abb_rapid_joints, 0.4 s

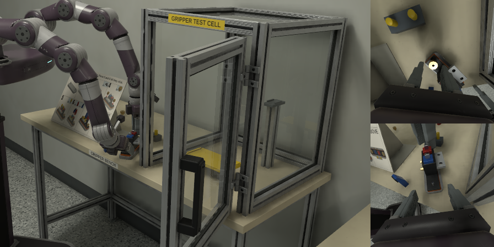R joints 3 87 18 58 79 54 21, 491 -38 49, 7 79 -61, 100 -9 0, 76. L joints -8 67 21 67 -2 24 -141, 508 126 78, 0 1 -100, 48 -88 -1, 43. Torso joints 901. Base. Camera 965 -1600 711, -13 94 -32, 99 16 4
T_ROB_R: MoveAbsJ [3.3,87.3,17.6,58.2,78.8,53.5,21.0], vmax, fine, tool0;
T_ROB_R: g_MoveTo 75.6;
T_ROB_L: MoveAbsJ [-8.4,67.4,21.0,67.3,-1.8,24.0,-141.4], vmax, fine, tool0;
T_ROB_L: g_MoveTo 43.3;
Set_torso [900.5];
Set_base [0.0,0.0,0.0];

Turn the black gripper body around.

T_ROB_R: MoveAbsJ [6.3,84.0,18.6,61.2,76.2,54.3,20.1], vmax, fine, tool0;
T_ROB_L: MoveAbsJ [-8.3,67.1,21.3,66.6,-1.4,25.2,-98.3], vmax, fine, tool0;
T_ROB_L: g_MoveTo 58.3;
Set_base [-0.1,0.0,0.0];
